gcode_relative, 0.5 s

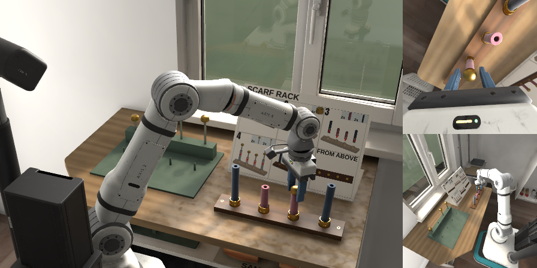R 396 -417 113, -1 1 -100, 78 63 0, 45. Base. Camera -860 -609 1038, 81 31 -51, 35 -94 -1

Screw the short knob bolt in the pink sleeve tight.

G91 G1 X0.2 Y-0.2 Z-0.7 A0.0 B0.0 C27.5 S45.4
